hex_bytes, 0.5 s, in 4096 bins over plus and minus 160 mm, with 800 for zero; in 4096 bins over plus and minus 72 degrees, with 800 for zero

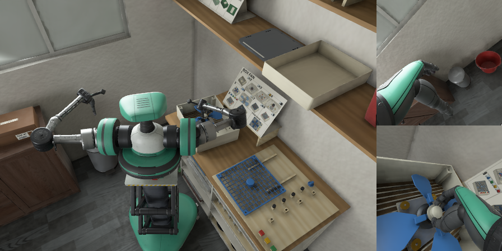R 113 1390 1355, -1 100 0, 45 0 89, 30, tips 15 23 124, 24 67 126, 6 69 125, -10 40 66, -22 39 60. L -611 1175 1212, 0 100 0, 42 0 -91, 96, tips 15 12 123, 21 -106 124, 4 -106 125, -13 -107 122, -28 -104 102. Base. Camera 2271, 0 74 67, 100 1 0

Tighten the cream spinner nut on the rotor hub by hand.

7F580B80E8067FFE66E388229647847EE7627BE80174A7B38027FD7C880D8017D2800800800800800800000800800800800800800800800800800800800800800800800800800
